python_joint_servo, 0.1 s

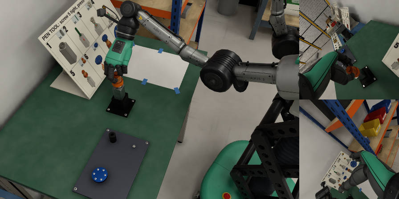R joints 31 -13 -18 130 -11 -93 93, 507 -31 448, 61 74 -29, 70 -67 -24, 96, tips 15 -12 123, 21 106 124, 4 106 125, -13 107 122, -28 104 102. L joints 56 -2 4 54 -43 -110 88, 590 322 178, 1 0 -100, 21 -98 1, 21, tips 15 -28 124, 24 -63 125, 6 -65 126, -10 -43 56, -22 -41 51. Torso joints 346. Base. Camera 108 764 841, 38 -50 -78, -79 -61 0
right.servo_j([0.542, -0.231, -0.316, 2.263, -0.184, -1.629, 1.615])
right.gripper.move(0.096)
right.move_thumb(0.015, -0.012, 0.123)
right.move_index(0.021, 0.106, 0.124)
right.move_middle(0.004, 0.106, 0.125)
right.move_ring(-0.013, 0.107, 0.122)
right.move_little(-0.028, 0.104, 0.102)
left.servo_j([0.980, -0.042, 0.064, 0.941, -0.756, -1.923, 1.531])
left.gripper.move(0.021)
left.move_thumb(0.015, -0.028, 0.124)
left.move_index(0.024, -0.063, 0.125)
left.move_middle(0.006, -0.065, 0.126)
left.move_ring(-0.010, -0.043, 0.056)
left.move_little(-0.022, -0.041, 0.051)
torso.move(0.346)
base.move(0.000, 0.000, 0.000)

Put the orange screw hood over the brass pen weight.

left.servo_j([0.973, -0.043, 0.065, 0.938, -0.755, -1.913, 1.539])
left.gripper.move(0.006)
left.move_thumb(0.016, -0.045, 0.119)
left.move_index(0.023, -0.056, 0.123)
left.move_middle(0.006, -0.056, 0.122)
left.move_little(-0.021, -0.041, 0.051)
